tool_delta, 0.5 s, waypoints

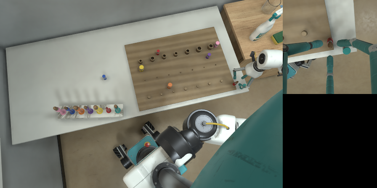R 558 1130 383, -1 100 0, 88 1 -47, 36, tips 0 -24 199, 21 12 199, -21 12 200. Base. Camera 1212, 0 97 26, 100 0 0

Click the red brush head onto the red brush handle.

R497503528499500500499t500500500i499500500m500500500 B500500500
